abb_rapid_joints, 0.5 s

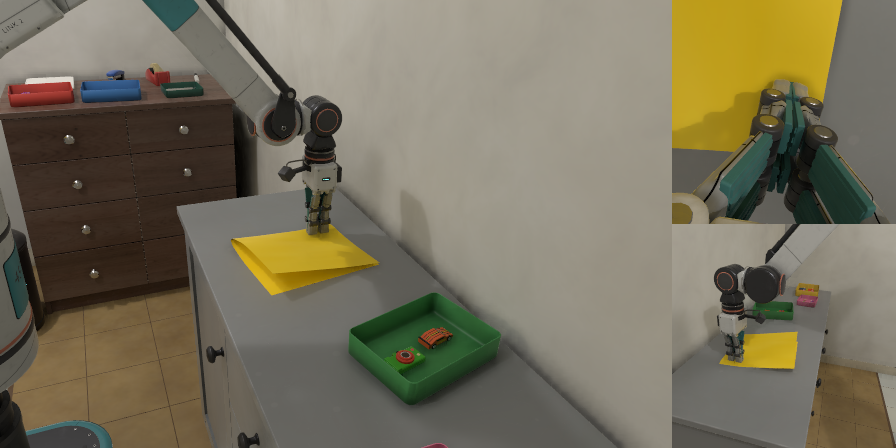R joints 0 60 140 0 90 1, 740 -2 20, 0 0 -100, 2 100 0, 0. Torso joints 115. Camera 314 -1028 580, 37 81 -45, 92 -40 4
MoveAbsJ [0.3,60.2,140.1,0.2,89.9,1.1], vmax, fine, tool0;
g_MoveTo 0.0;
Set_torso [114.6];

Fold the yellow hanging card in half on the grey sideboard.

MoveAbsJ [-1.4,58.5,139.0,0.0,89.7,1.9], vmax, fine, tool0;
g_MoveTo 0.4;
